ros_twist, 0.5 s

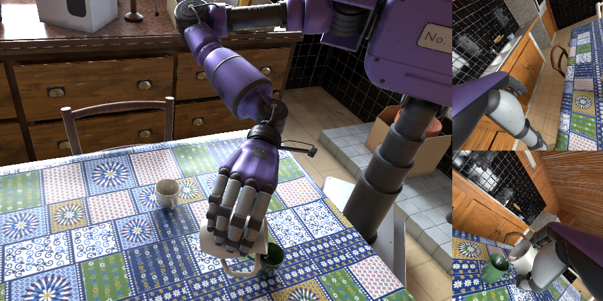R 782 -403 866, 57 3 -82, 82 8 57, 86, tips 27 24 218, 37 132 219, 7 141 219, -22 141 212, -48 136 191. L 781 -8 1052, 0 0 -100, -100 0 0, 168, tips 26 18 216, 37 -182 218, 7 -183 219, -22 -184 213, -49 -181 180. Camera 1336 -330 1546, -76 -21 -61, -36 93 13

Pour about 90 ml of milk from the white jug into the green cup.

right_twist: {linear: {x: -0.002, y: 0.002, z: 0.001}, angular: {x: -0.06, y: 0.00, z: 0.00}}
right_gripper: {position: 0.072}
right_thumb: {thumb_x: 0.000, thumb_y: 0.000, thumb_z: 0.000}
right_index: {index_x: 0.000, index_y: 0.000, index_z: 0.000}
right_middle: {middle_x: 0.000, middle_y: 0.000, middle_z: 0.000}
right_ring: {ring_x: 0.000, ring_y: 0.000, ring_z: 0.000}
right_little: {little_x: 0.000, little_y: 0.000, little_z: 0.000}
left_twist: {linear: {x: 0.000, y: 0.000, z: 0.000}, angular: {x: 0.00, y: 0.00, z: 0.00}}
left_gripper: {position: 0.168}
left_thumb: {thumb_x: 0.000, thumb_y: 0.000, thumb_z: 0.000}
left_index: {index_x: 0.000, index_y: 0.000, index_z: 0.000}
left_middle: {middle_x: 0.000, middle_y: 0.000, middle_z: 0.000}
left_ring: {ring_x: 0.000, ring_y: 0.000, ring_z: 0.000}
left_little: {little_x: 0.000, little_y: 0.000, little_z: 0.000}
